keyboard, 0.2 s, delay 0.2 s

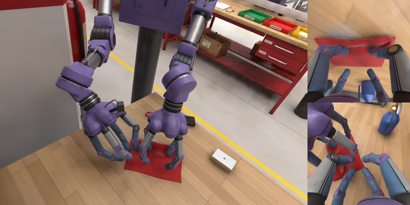R 0 539 368, 66 66 -37, -75 53 -39, 36, tips 0 -27 179, 27 0 179, 0 28 178, -28 0 178. L 109 575 387, -7 94 -33, 81 25 53, 84, tips 0 52 179, 52 0 179, 0 -52 179, -52 0 179. Camera 1506, 11 65 75, 99 -16 0

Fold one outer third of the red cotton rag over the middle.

R> z4 L> d18 r15 w1 e1 x28 thumb 0 -4 0 index -3 0 -1 middle 0 3 0 ring 2 0 0
